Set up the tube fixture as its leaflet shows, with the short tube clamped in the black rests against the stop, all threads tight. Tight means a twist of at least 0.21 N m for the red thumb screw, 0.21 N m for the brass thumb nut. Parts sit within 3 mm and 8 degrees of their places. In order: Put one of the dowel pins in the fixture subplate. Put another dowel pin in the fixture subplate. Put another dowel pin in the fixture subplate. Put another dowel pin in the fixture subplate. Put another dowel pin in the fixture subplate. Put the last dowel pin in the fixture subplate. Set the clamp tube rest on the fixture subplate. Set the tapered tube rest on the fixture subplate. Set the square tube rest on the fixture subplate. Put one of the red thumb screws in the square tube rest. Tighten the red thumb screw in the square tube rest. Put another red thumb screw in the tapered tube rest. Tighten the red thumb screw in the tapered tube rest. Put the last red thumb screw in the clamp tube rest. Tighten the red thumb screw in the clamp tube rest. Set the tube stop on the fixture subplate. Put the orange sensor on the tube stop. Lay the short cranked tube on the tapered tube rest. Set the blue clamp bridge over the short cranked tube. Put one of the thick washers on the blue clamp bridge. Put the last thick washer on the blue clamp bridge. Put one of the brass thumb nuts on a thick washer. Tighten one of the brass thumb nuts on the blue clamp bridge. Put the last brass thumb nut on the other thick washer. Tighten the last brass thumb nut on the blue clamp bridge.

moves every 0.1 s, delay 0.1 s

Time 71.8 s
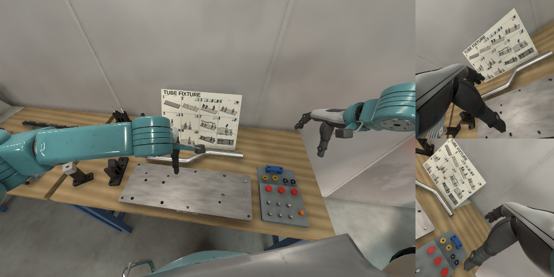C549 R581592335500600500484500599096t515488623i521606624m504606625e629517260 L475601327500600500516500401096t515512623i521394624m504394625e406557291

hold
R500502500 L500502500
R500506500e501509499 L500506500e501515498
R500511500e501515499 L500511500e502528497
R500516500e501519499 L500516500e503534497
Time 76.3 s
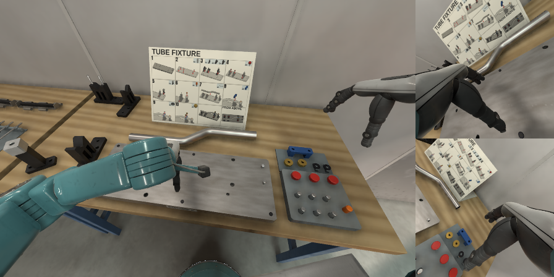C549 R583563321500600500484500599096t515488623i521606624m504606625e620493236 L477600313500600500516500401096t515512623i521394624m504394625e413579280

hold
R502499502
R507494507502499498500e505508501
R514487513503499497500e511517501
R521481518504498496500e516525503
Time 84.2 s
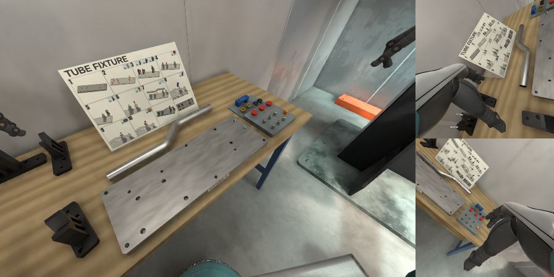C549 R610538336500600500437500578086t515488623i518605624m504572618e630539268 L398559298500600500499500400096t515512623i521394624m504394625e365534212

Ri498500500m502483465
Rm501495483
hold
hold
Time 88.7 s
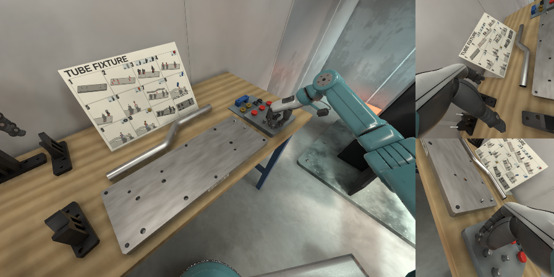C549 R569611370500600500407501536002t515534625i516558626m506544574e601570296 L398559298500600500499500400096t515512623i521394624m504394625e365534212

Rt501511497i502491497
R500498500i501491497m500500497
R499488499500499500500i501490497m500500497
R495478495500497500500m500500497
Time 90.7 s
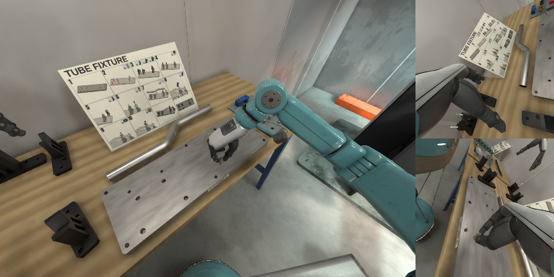C549 R508598319501600500402501480001t515535624i516557626m506545563e588579298 L398559298500600500499500400096t515512623i521394624m504394625e365534212

R460501465500489501500
R459501465500489500500
R459502465500489500500
R460503465500489500500
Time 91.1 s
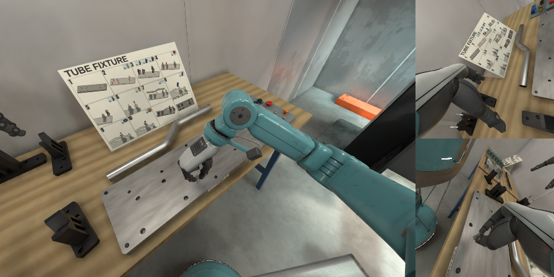C549 R490599304501600500407501464001t516535624i516557626m506545563e573582301 L398559298500600500499500400096t515512623i521394624m504394625e365534212

R460503465500489501500
R460504465499489501500
R460505465500489500500
R461506466500490500500
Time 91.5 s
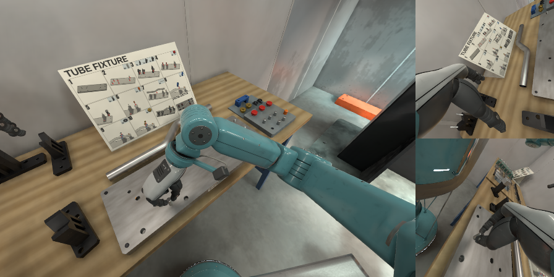C549 R473601289501600500414500449001t515535624i516557626m506545563e555583302 L398559298500600500499500400096t515512623i521394624m504394625e365534212

R468509473500491501500
R478511480500493501500e481499496
R489508490e492497500
R496503497
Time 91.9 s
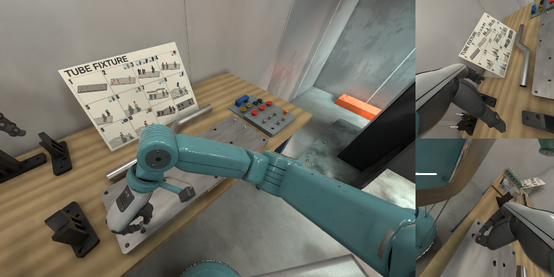C549 R458605276501600500422501437001t516535624i516557626m506545563e540582300 L398559298500600500499500400096t515512623i521394624m504394625e365534212

hold
hold
R500501501499500502500
R500504501499500503500
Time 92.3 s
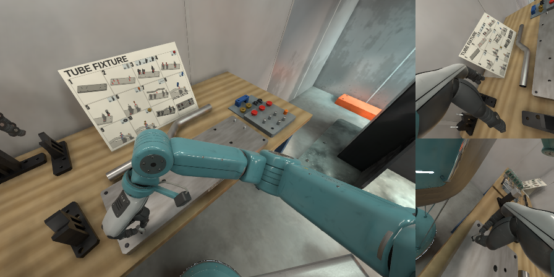C549 R458605276500600500422501437001t516535624i516557626m506545563e540582300 L398559298500600500499500400096t515512623i521394624m504394625e365534212

R500508500499500502500
R500511499
R500511500
R500511500
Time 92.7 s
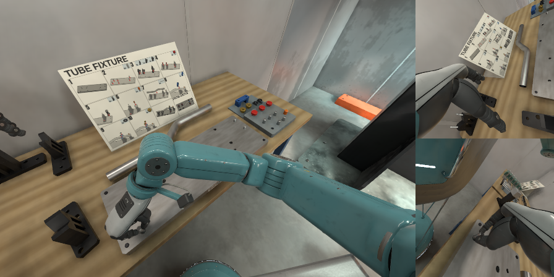C549 R458608276498600499422498437001t516535624i516557626m506545563e542585299 L398559298500600500499500400096t515512623i521394624m504394625e365534212

R500507500
hold
R500500500
hold
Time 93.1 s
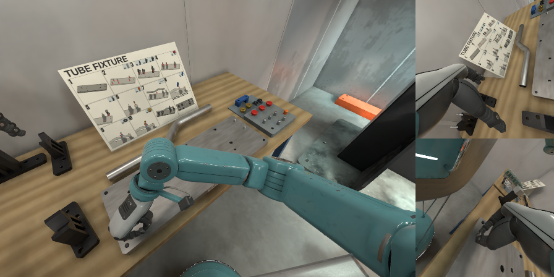C549 R458611276498600499422498437001t516535624i516557626m506545563e543586298 L398559298500600500499500400096t515512623i521394624m504394625e365534212

Rt501508498i501493498
Rt500503499i500498499
R500500500500501500500t500499500i500501500
Rt500499500i500501500
R500497500500500500500t500498500i500502500
R503486502500501500500t500498500i500502500
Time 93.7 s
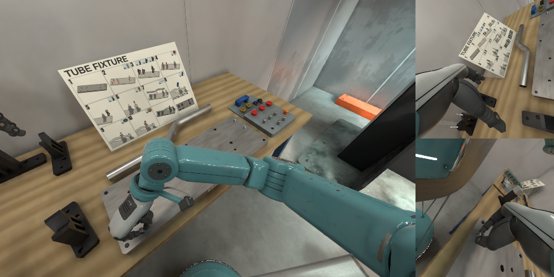C549 R458611276498600499422498438003t515533624i516559626m506545563e543586298 L398559298500600500499500400096t515512623i521394624m504394625e365534212

R507474506500503500500t500494500i499506500m500500502
R520472518500506500500t500494500i499508500m500501504
R533477529500509499500t500495500m500500505
R541484535500510499500m500498507
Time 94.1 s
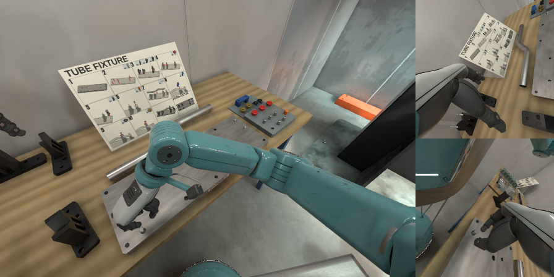C549 R464601282498600500418498443012t515528624i515565626m507545566e546583301 L398559298500600500499500400096t515512623i521394624m504394625e365534212

R543489536500511500500m500498506
R542493537500511500500m500500502
R542496537500511499500m500500502
R543497537500510499500m500500502
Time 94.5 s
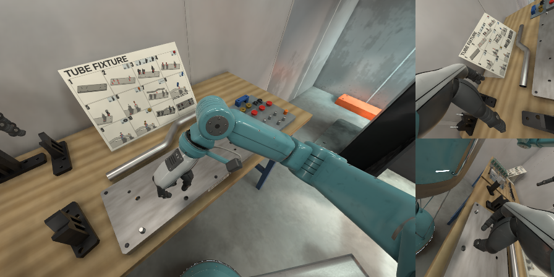C549 R482597297497600500410498457014t515526624i515568626m507544571e565581304 L398559298500600500499500400096t515512623i521394624m504394625e365534212

R543498537500510499500
R543499537500511499500m500500502
R543499537500511499500
R542500537500510500500
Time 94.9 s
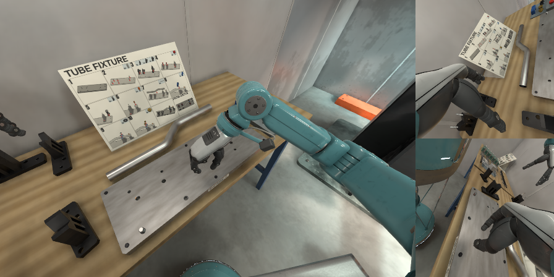C549 R504596315498600500403498474014t515526624i515568626m507543574e587577300 L398559298500600500499500400096t515512623i521394624m504394625e365534212

R542501537500510500500
R543501537500511499500
R543501537500511499500
R543502538500511499500
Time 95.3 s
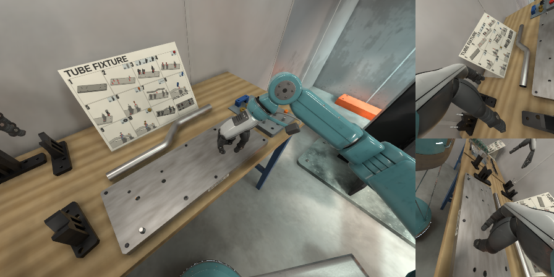C549 R520596329498600500401498488014t515526624i515568626m507543574e596574296 L398559298500600500499500400096t515512623i521394624m504394625e365534212

R543503537500511499500
R543504537500511499500
R542504537500511499500
R542503537500511500500
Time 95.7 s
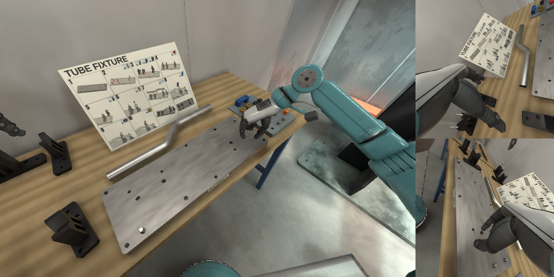C549 R539597345499600500400499504014t515526624i515568626m507543574e603571293 L398559298500600500499500400096t515512623i521394624m504394625e365534212

R543504537501510499500
R543505537501510499500
R542506537501511499500
R542507537500511499500
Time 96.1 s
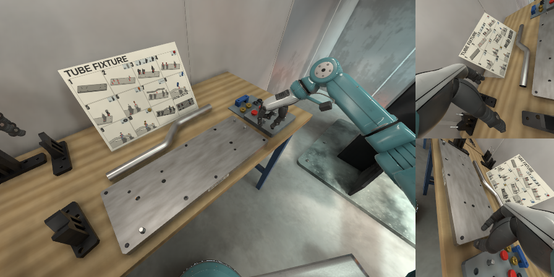C549 R560600362499600500402499522014t515526624i515568626m507543574e604567295 L398559298500600500499500400096t515512623i521394624m504394625e365534212

R541508536500511499500
R535510531501509499500
R526511524501507499500
R514507514501504499500
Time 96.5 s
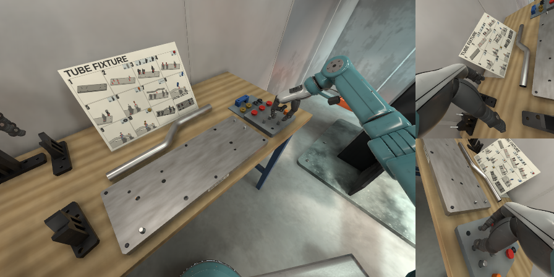C549 R574603374499600499406499534014t515526624i515568626m507543574e601563299 L398559298500600500499500400096t515512623i521394624m504394625e365534212

hold
R500500501
hold
R500501500
R500506500
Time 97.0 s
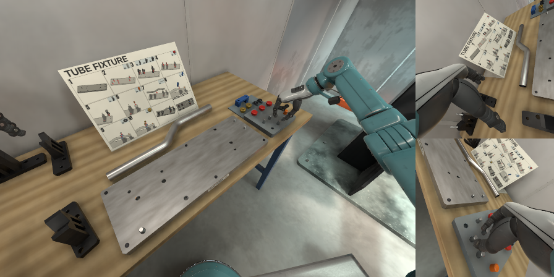C549 R577604377500600500407500536014t515526624i515568626m507543574e599562301 L398559298500600500499500400096t515512623i521394624m504394625e365534212

R500512501500501499500t500503500i500496500
R499516501t500505500i500494500
R499515500t500505500i500493500
R500509500t500505500i501493500
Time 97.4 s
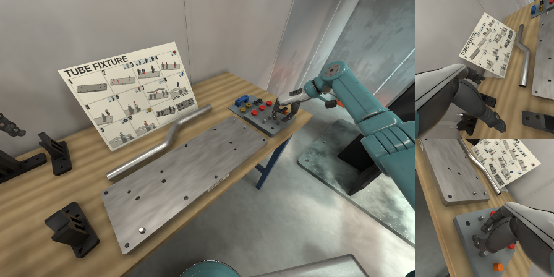C549 R577609377501600500407500537010t515529624i515565626m507543574e598564301 L398559298500600500499500400096t515512623i521394624m504394625e365534212

Rt500504500i501493500
R500500500t500504500i501493500
R500500500t500505500i501493500
Rt500503499i501495498
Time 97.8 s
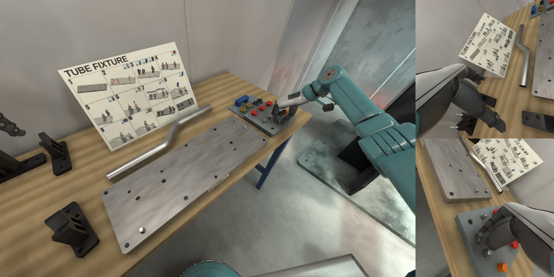C549 R577611377501600500407500537002t515533625i516558626m507543574e598564301 L398559298500600500499500400096t515512623i521394624m504394625e365534212

Rt500507497i501492496m500500498
Rt501511496i502489495m500500497
Rm500500497
R500498500m500500497
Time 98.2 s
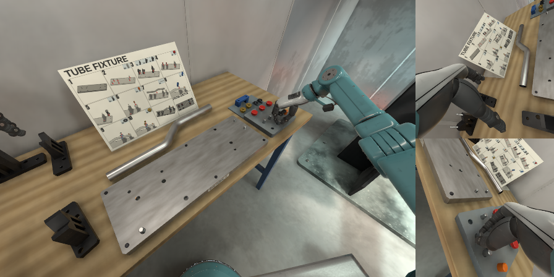C549 R577611377501600500407501537001t515534624i516556625m507543573e597564301 L398559298500600500499500400096t515512623i521394624m504394625e365534212

R498488498m500500497
R493477495m500500497
R478477486
R463483477m500500497e515507486
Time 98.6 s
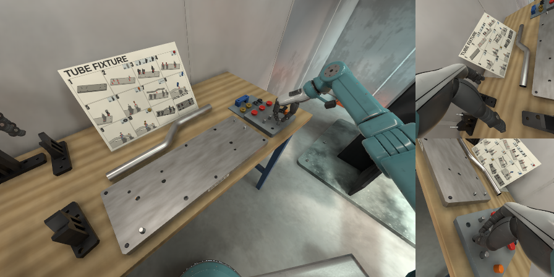C549 R574605375501600500407501537001t515534624i517556625m507544568e601565299 L398559298500600500499500400096t515512623i521394624m504394625e365534212

R455489472e513508486
R453492470m500500497
R453495470
R453496470t502511497m500501497
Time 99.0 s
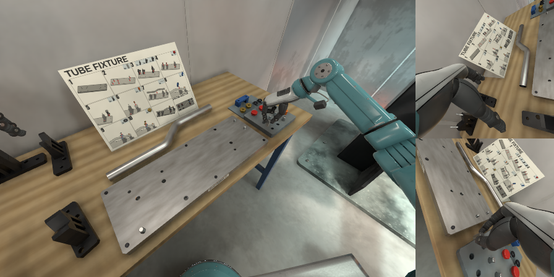C549 R555600364501600501407501537001t515534624i517556625m507544565e605568294 L398559298500600500499500400096t515512623i521394624m504394625e365534212

R453497470
R453498470
R453499470
R453499470
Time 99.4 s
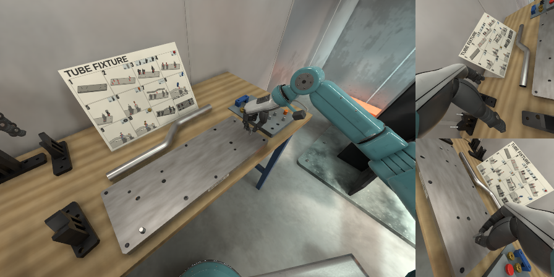C549 R537599352501600501407501537001t516534624i517556625m507545563e603571293 L398559298500600500499500400096t515512623i521394624m504394625e365534212

R453499471
R453499471
R453500471499499501500
R454500470
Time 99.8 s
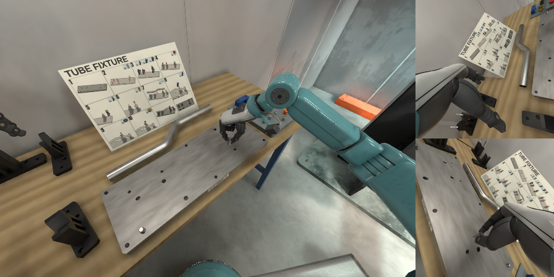C549 R517599340501600500407501537001t516534624i517556625m507545563e595576296 L398559298500600500499500400096t515512623i521394624m504394625e365534212

R454501470
R453501471
R453501471
R453501470
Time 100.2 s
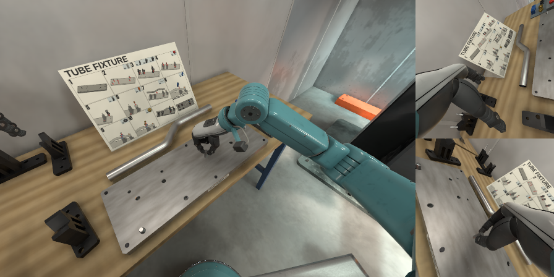C549 R496599327500600500407500536001t516534624i517556625m507545563e581580300 L398559298500600500499500400096t515512623i521394624m504394625e365534212

R454502470
R454503470
R453503471
R453504471
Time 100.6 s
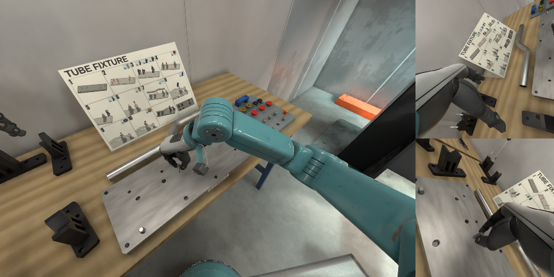C549 R476600315500600500407500536001t516534624i517556625m507545563e563583302 L398559298500600500499500400096t515512623i521394624m504394625e365534212

R454505471
R456506471
R463509476e468498494
R473512483e481493500
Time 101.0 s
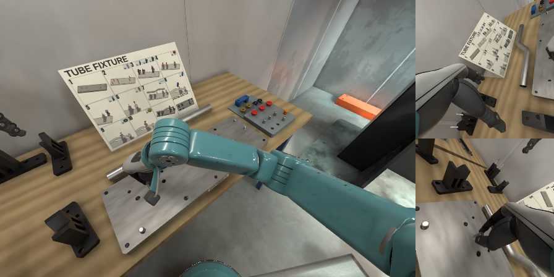C549 R454603301500600499407501536001t516534624i517556625m507545563e541583299 L398559298500600500499500400096t515512623i521394624m504394625e365534212

R486508492e492493503
hold
hold
hold
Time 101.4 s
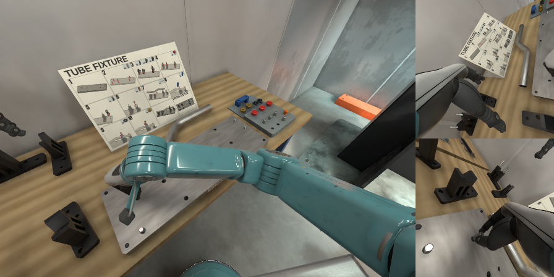C549 R448605298500600500407500536001t516534624i517556625m507545563e539581300 L398559298500600500499500400096t515512623i521394624m504394625e365534212

hold
R500503500502500499500
R500505500503500499500e500495504
R500507500e502494505
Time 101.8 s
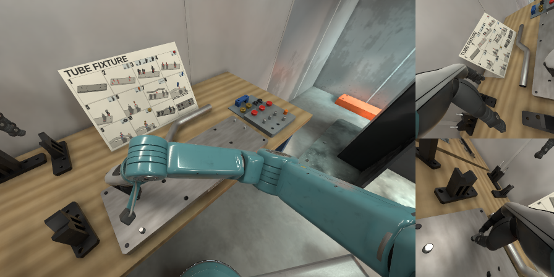C549 R448606298500600501407500536001t516534624i517556625m507545563e539582300 L398559298500600500499500400096t515512623i521394624m504394625e365534212

R501510501501500500500e504496503
R501512500e503500500
R500511500
R500507500
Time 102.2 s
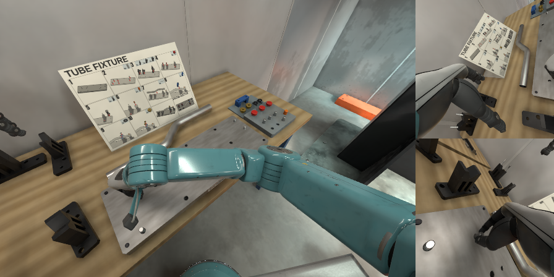C549 R448610298501600503407500536001t516534624i517556626m507545563e540581301 L398559298500600500499500400096t515512623i521394624m504394625e365534212

Rt503511497i501490497
hold
hold
R500501500500501499500t501508497i501492497
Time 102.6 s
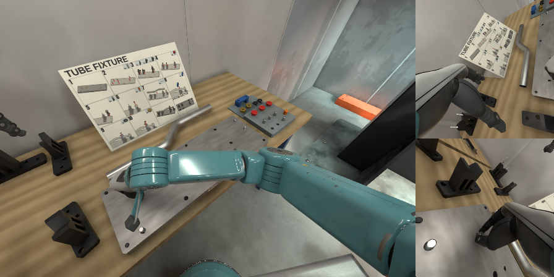C549 R448611298501600503407500536001t517535624i516556626m507545563e540581301 L398559298500600500499500400096t515512623i521394624m504394625e365534212

Rt500502499i500497499
Rt499499500i500501500
R501498500t500499500
R504488502t500498500i500502500
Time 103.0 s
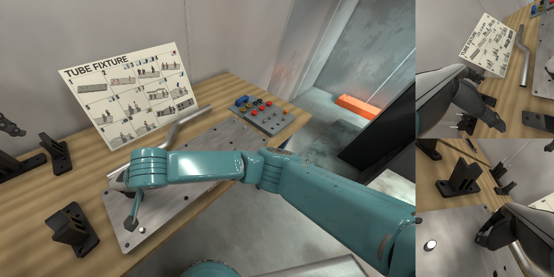C549 R448611298501600503407500537002t516533624i516557626m507545563e540581301 L398559298500600500499500400096t515512623i521394624m504394625e365534212

R509478506t500498500i500502500
R523478515500502500500t500494500i500506499m500500502
R537484524500503500500t499493500i499509499m500497504
R544489528499503500500t499496500m500499507
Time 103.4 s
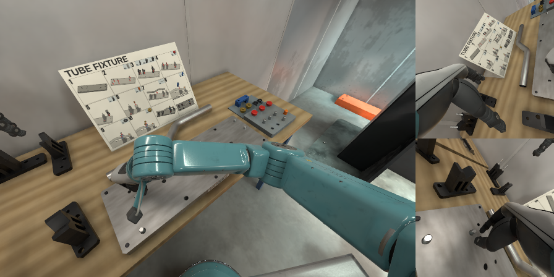C549 R453604301501600503407500538007t516531624i516561626m507545563e544578304 L398559298500600500499500400096t515512623i521394624m504394625e365534212

R545492529499503500500t499498500m500500504
R545495529500503500500i500501500m499501506
R545496529500503500500
R545497529500504500500m500500504e545492499
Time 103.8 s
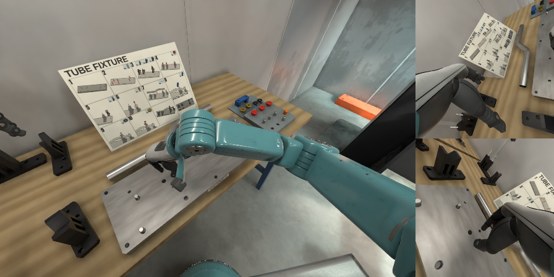C549 R475600315501600503410500543014t515526624i515568625m506543571e568577306 L398559298500600500499500400096t515512623i521394624m504394625e365534212

R545497529500504500500
R545498530499503500500
R545499529499503500500
R546499529500504500500
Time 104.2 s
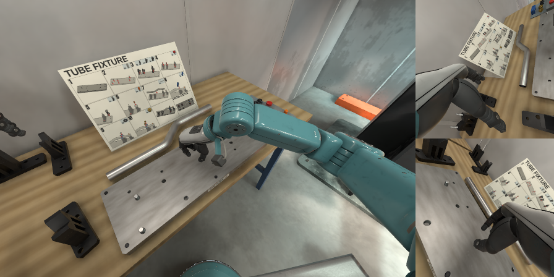C549 R493599325500600502412500547014t515526624i516568625m507543574e582574304 L398559298500600500499500400096t515512623i521394624m504394625e365534212

R546499529500504500500
R545500529499503499500
R545500530499503499500
R545500530500503500500
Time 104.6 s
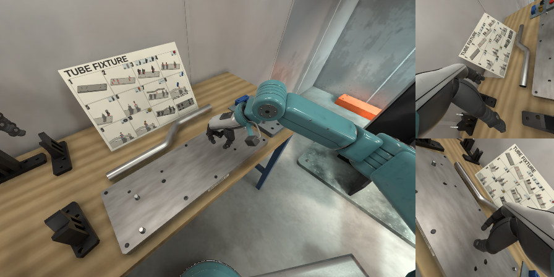C549 R512599338501600501414500551014t515526624i516568625m507543574e597570298 L398559298500600500499500400096t515512623i521394624m504394625e365534212

R546500529500504500500
R546501529500504500500
R545501529500503500500
R545502529500503500500
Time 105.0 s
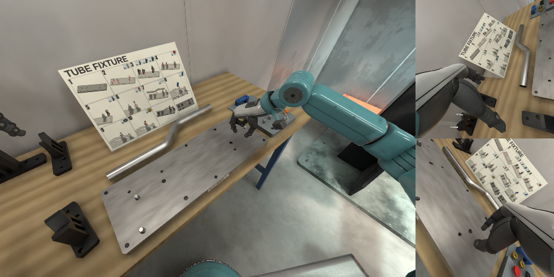C549 R532599350500600501417500556014t515526624i516568625m507543574e607566293 L398559298500600500499500400096t515512623i521394624m504394625e365534212

R545502529500504500500
R545502529500504500500
R545502529500503500500
R546503530500503500500
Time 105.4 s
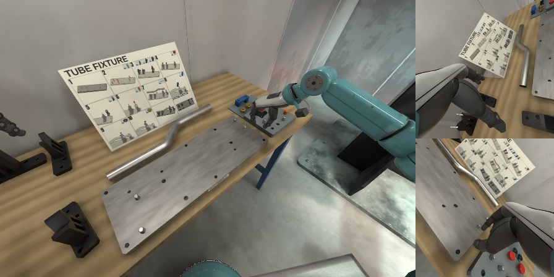C549 R555600364500600500420500560014t515526624i516568625m507543574e611563291 L398559298500600500499500400096t515512623i521394624m504394625e365534212

R545504529500504500500e497493506
R545504529500504499500
R544505528500503499500
R537508524500503500500
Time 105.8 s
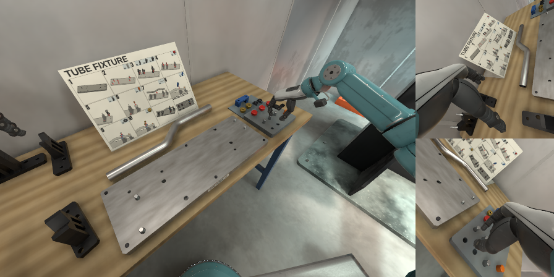C549 R574602377500600500423500564014t515526624i516568625m507543574e607560295 L398559298500600500499500400096t515512623i521394624m504394625e365534212

R528509519
R515506510
R505502503
hold
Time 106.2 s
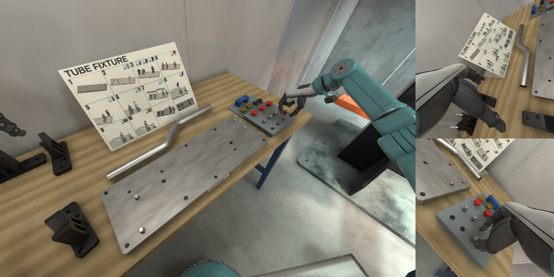C549 R584604383499600499424499565014t515526624i516568625m507543574e603559299 L398559298500600500499500400096t515512623i521394624m504394625e365534212

R500500500500501499500
hold
hold
R499506501
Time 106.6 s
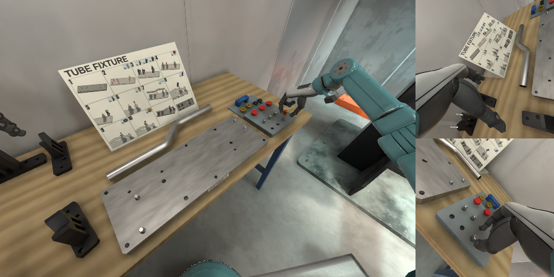C549 R585604383500600500425500566014t515526624i516568625m507543574e603559299 L398559298500600500499500400096t515512623i521394624m504394625e365534212

R499513501t500502500i499499500
R499516500t500505500i499497500
R501515500i500496500
R501509500t500504500i500496500
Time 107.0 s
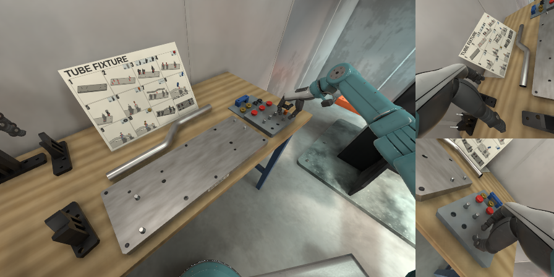C549 R584610383500600500425500566011t515529624i515566625m507543574e602561299 L398559298500600500499500400096t515512623i521394624m504394625e365534212

R500503500t500504500i501496500
Rt500504500i500496500
Rt500504500i500496500
Rt500504500i500496500
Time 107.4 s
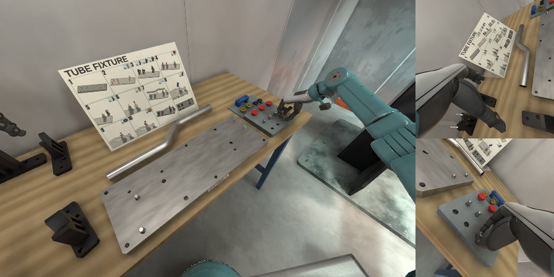C549 R585611383500600500425500566004t515534624i516562625m507543574e602562299 L398559298500600500499500400096t515512623i521394624m504394625e365534212

Rt500504500i501496500
Rt499500500i500499500
Rt500504499i501496499
R499498500t501508497i501492497m500500497
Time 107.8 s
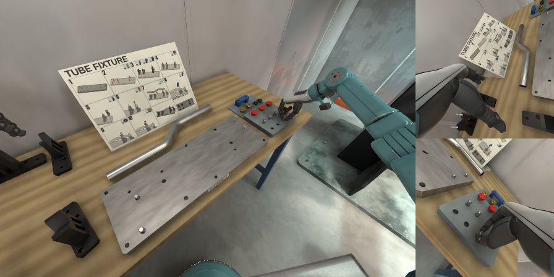C549 R585611383500600500425500566001t515535625i516560626m507543574e602562299 L398559298500600500499500400096t515512623i521394624m504394625e365534212

R498489499t501510496i501490496
R495478496501499500500i501491497m500500497
R483477485501496500500t501510497i502491497m500500497
R470482473500493500500m500500497
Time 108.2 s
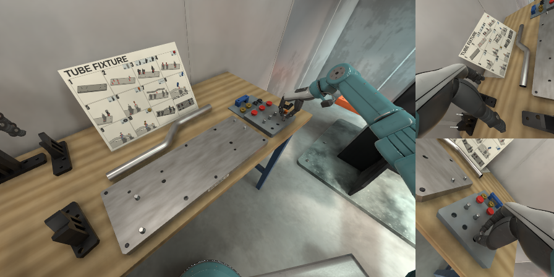C549 R583606382500600500425500566000t515536624i516558625m507543571e604561298 L398559298500600500499500400096t515512623i521394624m504394625e365534212

R462488466499492500500m500500497e519500483
R460491465499492500500m500500497
R460495464499492501500
R460496465499492501500m500500497
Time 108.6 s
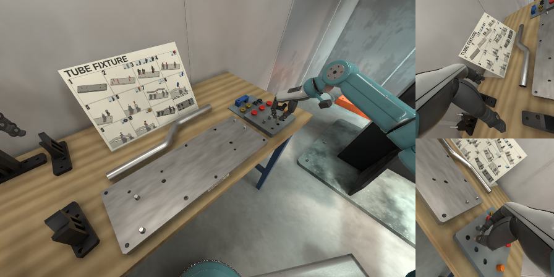C549 R569600369501600500418501557000t515537624i517558625m507544567e611561291 L398559298500600500499500400096t515512623i521394624m504394625e365534212

R459497465499492501500
R459498465500491501500
R460499465500491501500m500501498
R460499464499492501500
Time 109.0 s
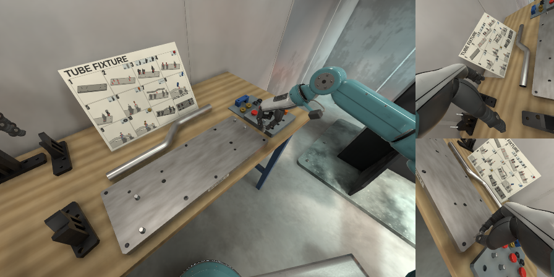C549 R551599355500600501412500547000t515537624i517558625m507544564e614562288 L398559298500600500499500400096t515512623i521394624m504394625e365534212

R460499465499492500500
R459500465499492500500
R459501465499492501500e489506508
R460501465500492501500
